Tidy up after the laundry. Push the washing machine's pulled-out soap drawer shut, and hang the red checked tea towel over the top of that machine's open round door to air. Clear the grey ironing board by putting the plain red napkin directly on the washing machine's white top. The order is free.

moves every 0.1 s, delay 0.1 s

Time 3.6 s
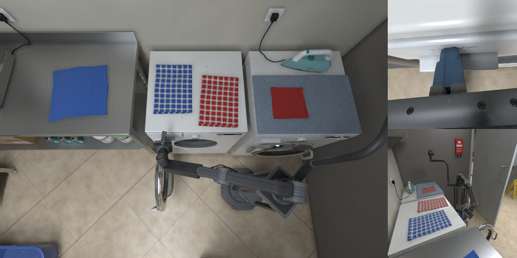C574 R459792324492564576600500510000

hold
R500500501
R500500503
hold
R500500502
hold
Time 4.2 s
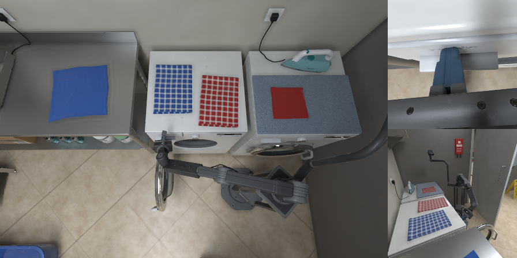C574 R459792325492564576600500510000

hold
hold
R500500502
R500500503
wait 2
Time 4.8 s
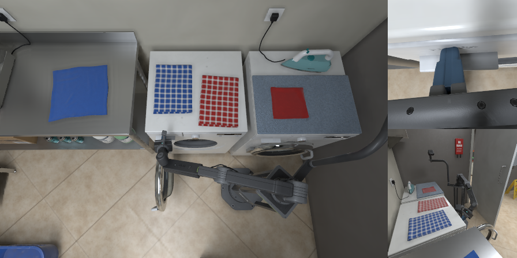C574 R459792325492564576600500510000

R502484492500500500514
R504468481500500500519
R509456481
R520455494500500500531
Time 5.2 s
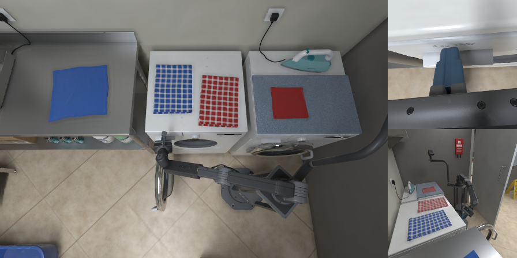C574 R460783320492564576600500510000

R527453505
R533456511500500499538
R539463514499501499500
R544472515497502500533
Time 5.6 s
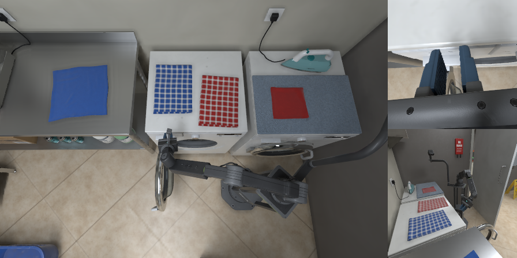C574 R470766322492564576599500510025

R549483516495504500500
R552491516493505500528
R554497516493506499500
R554500517493506499522
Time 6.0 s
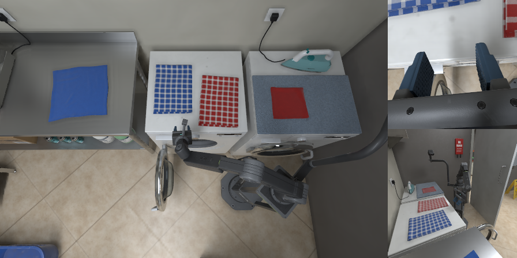C574 R493757330496570571600501505066

R554502517493505500500
R554502517493505500515
R553504517493505500500
R552507518494505500500
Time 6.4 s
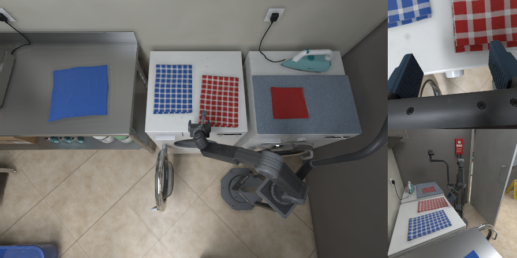C574 R513758336501576565600501498092

R549514520496504499500
R545521522
R531519516
R513509507
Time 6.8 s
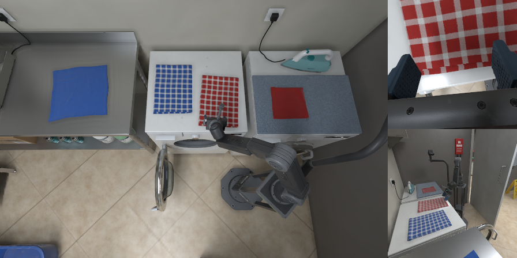C574 R534764345504580560600500493094

hold
hold
hold
R500509503
R500517505
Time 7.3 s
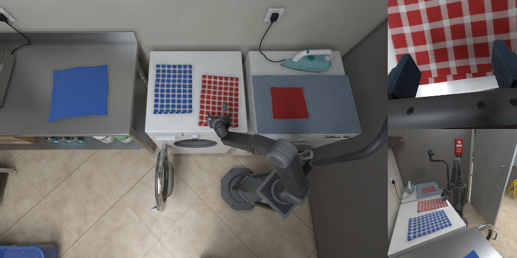C574 R537766347504580560600500493094

R501518504
R500514502
R500508500
hold
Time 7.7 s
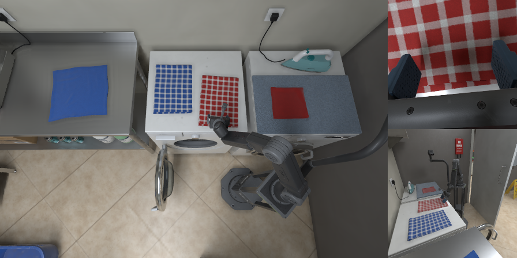C574 R537773348505580560600500493094

hold
R500500500
R500501500
R500503500
R500504500
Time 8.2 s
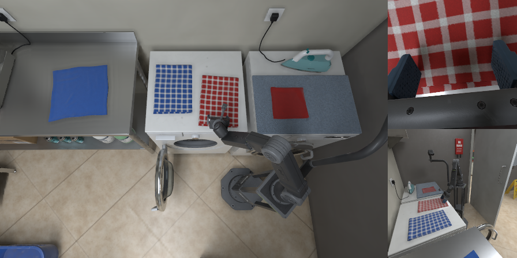C574 R537774348505580560600500493094

hold
hold
hold
R500502500
R500504500
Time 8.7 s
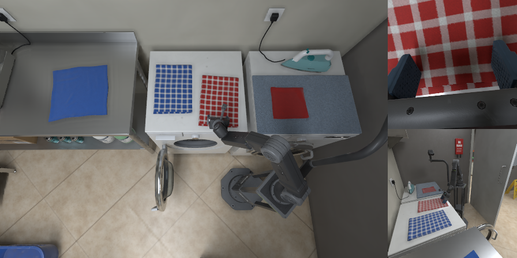C574 R537775348505580560600500493094

hold
R500503500
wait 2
R500503500500500500493
R500504500500500500490
R500504500500500500490
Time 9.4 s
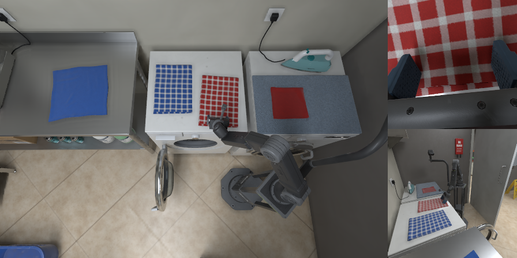C574 R537775348504580560600500493094

R500504500500500500490
R501504500500500500490
R501504500500500500490
R501504500500500500490
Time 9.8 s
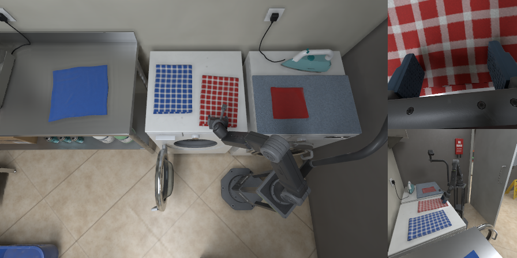C574 R537775348504579561600500493084

hold
R501504499500500500490
R501504499501500500490
R500504499500500500490
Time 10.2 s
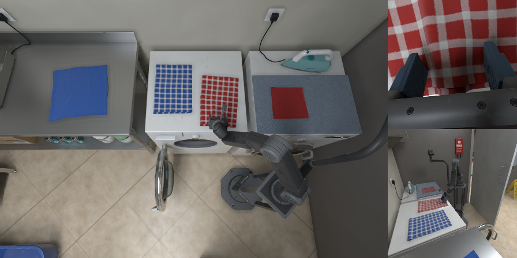C574 R537775348504579561600500493075

R500504499500500500490
R500504500500500500490
R501504500500500500490
R501504500500500500490
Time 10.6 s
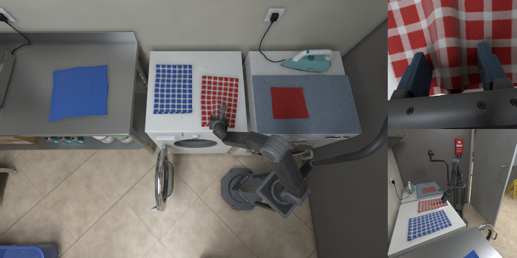C574 R537775348504578562600500493056

R501504499500500500490
R500504499500500500490
R500504499500500500490
R500504499500500500490
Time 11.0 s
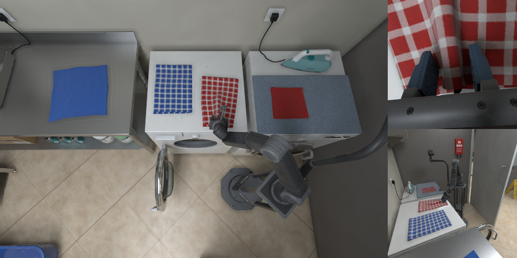C574 R537775348504578563600500493038

R501504499500500500490
R501504500500500500490
R500504500500500500490
R500504499500500500490
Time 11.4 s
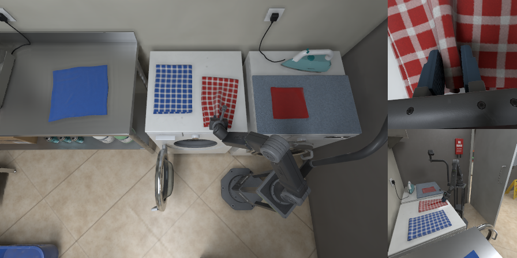C574 R537775348504577564600500493020

R500504499500500500490
hold
R500504499500500500493
R500504499500500500493
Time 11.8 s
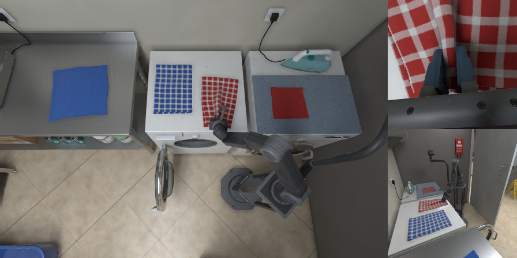C574 R537775348504577564600500493013

R501504499500499499493
hold
R501504499500500500500
hold
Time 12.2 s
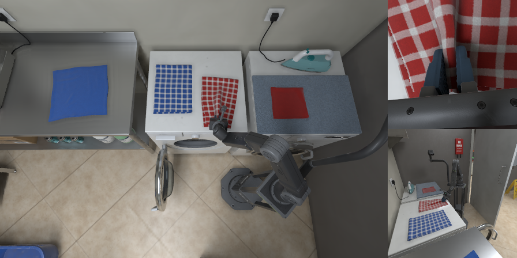C574 R537775348504576565600500494013

hold
hold
R501502500
R501491502
R501477504500500500500
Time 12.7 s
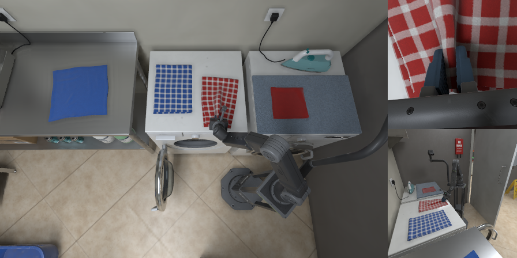C574 R537774349504576565600500493013

R500467505
R500463503
R500456500501499499500
R499449498501497499500
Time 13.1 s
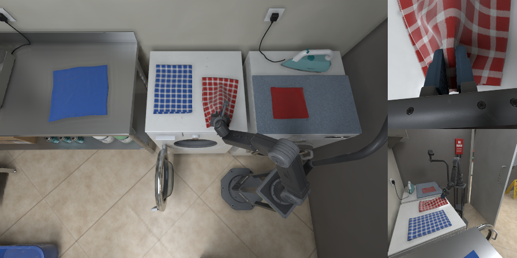C574 R537758350504576565600500494013

R499446496501497500500
R499445495501498500500
R499446495501498500500
R499446495501497500500
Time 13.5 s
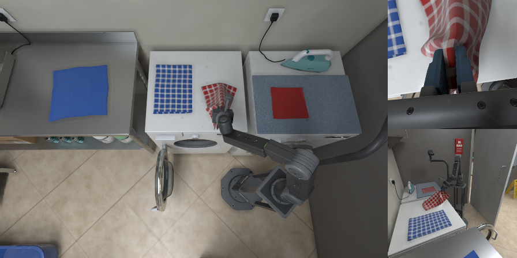C574 R537734348501575566600500498013

R499446495501497500500
R499446495501497499500
R499446496502497499500
R499450496
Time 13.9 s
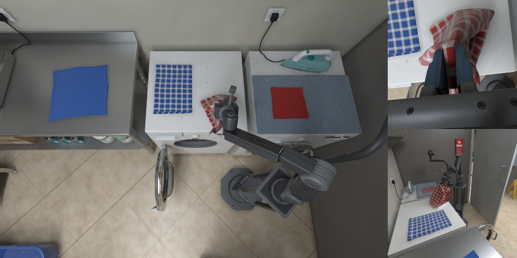C574 R537714346499574567600500502013

R500469497501499500500
R500489499
hold
hold
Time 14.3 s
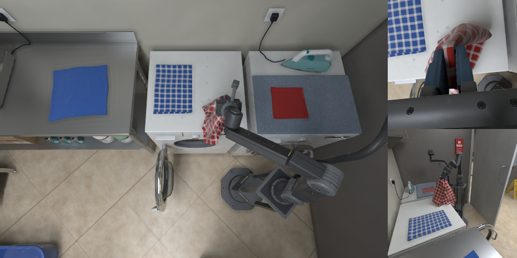C574 R537703345498573568600500504013

hold
hold
hold
hold
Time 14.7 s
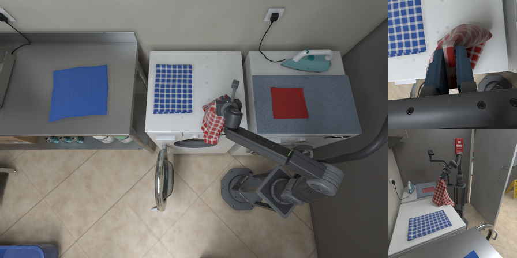C574 R537703345498573568600500504013

hold
hold
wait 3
R499478498503496500500
R499455497505491501500
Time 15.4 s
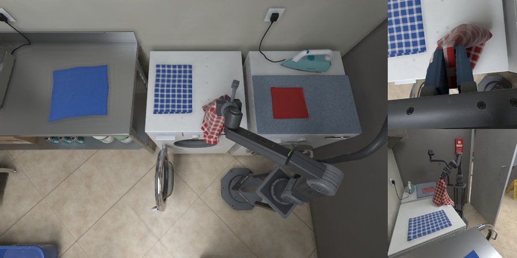C574 R537703345497573569600500504013

R498445495507489502500
R498447495507489501500
R496448490507489501500
R494449484507489501500
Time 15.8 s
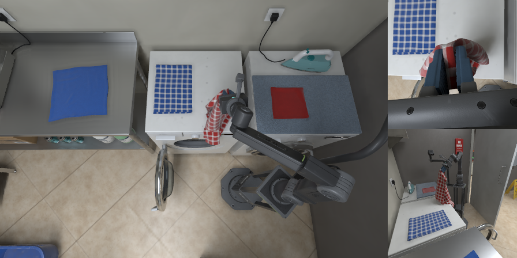C574 R536680343485566574598500520013

R491453477507488502500
R488457471507487503500
R486462465507486503500
R484466461506486503500
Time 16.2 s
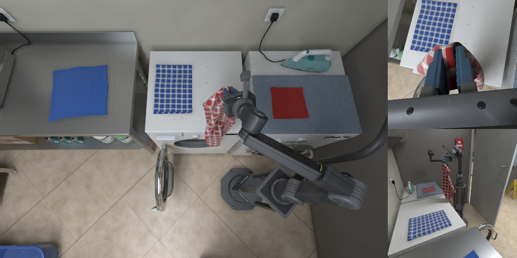C574 R533663334471558576594501535013

R483470458506486503500
R483473457506487503500
R480477456505487503500
R476481456505487503500
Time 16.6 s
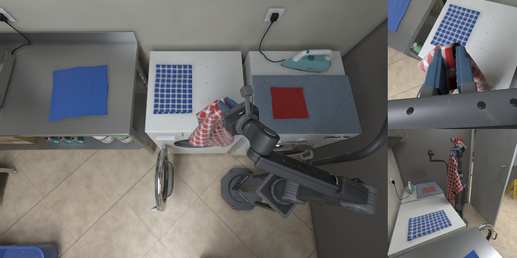C574 R525648314452549573584500555013

R470487458504487503500
R465494460503487503500
R460501463502487502500
R457506466501488501500
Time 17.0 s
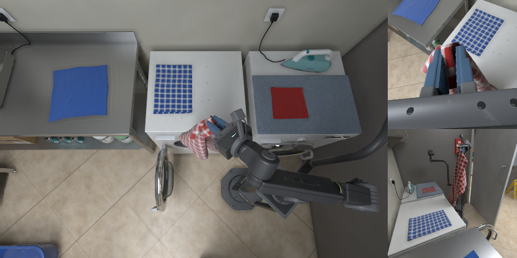C574 R514643298439543566573500568013

R456510469501488501500
R459510471501489502500
R474506482500493501500
hold
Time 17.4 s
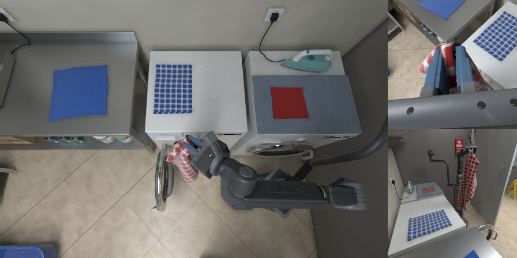C574 R496647284428541556561500579013

R499500500
hold
hold
hold
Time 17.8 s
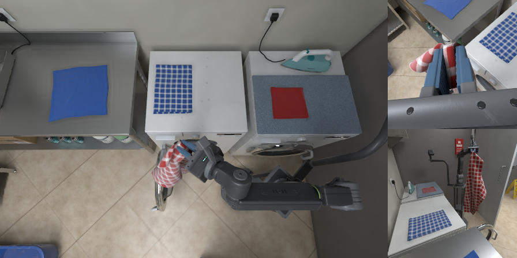C574 R494647282426541554559500581013

hold
hold
hold
hold
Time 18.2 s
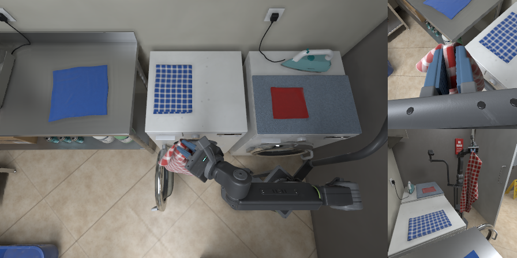C574 R494647282426541554559500581013

hold
hold
hold
hold
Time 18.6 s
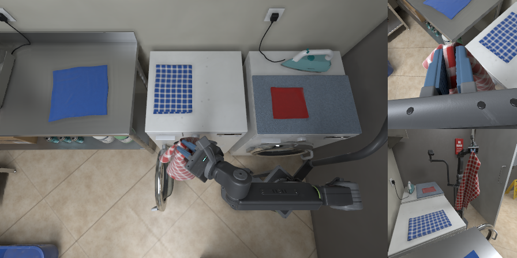C574 R494647282426541554559500581013

hold
hold
R481504486501497502500
R461508472502493503500
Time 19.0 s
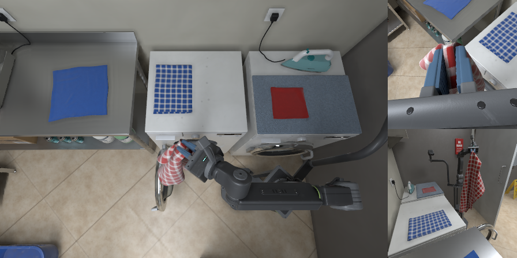C574 R493647282426541553559500581013

R452511466502492503500
R453510467502491503500
R453511468502491503500
R453513470502491503500
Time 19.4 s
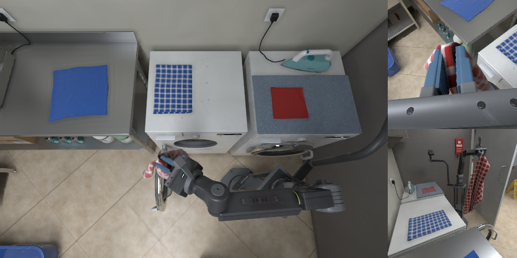C574 R474652268419536545549500587013

R453518473501492503500
R453523478500493502500
R454529484500494500500
R456534490500495498500
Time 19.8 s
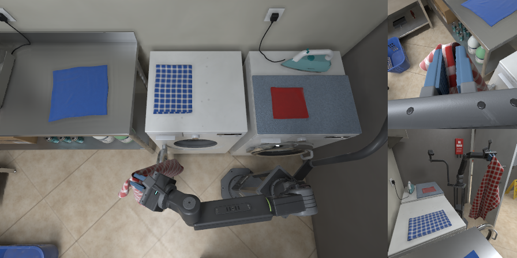C574 R454660257413534537539500592013

R461540495499496497500
R466545499498497496500
R475549500498498495500
R483553500498499494500
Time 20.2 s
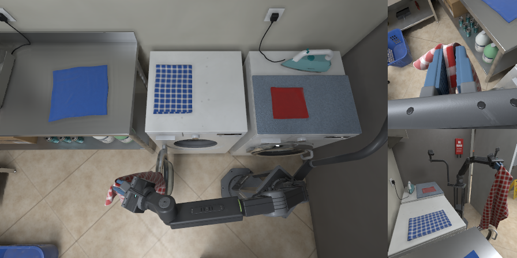C574 R438678254413539531534500594013

R492556500497500493500
R498558501497501492500
R502558501497501492500
R503558500497501492500
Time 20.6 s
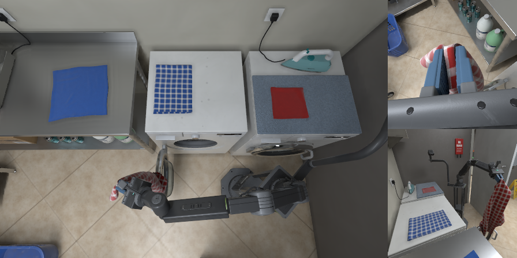C574 R435699254417548530534500594013

R503559499497500492500
R503558500497500492500
R503558500497501492500
R505557500497501492500
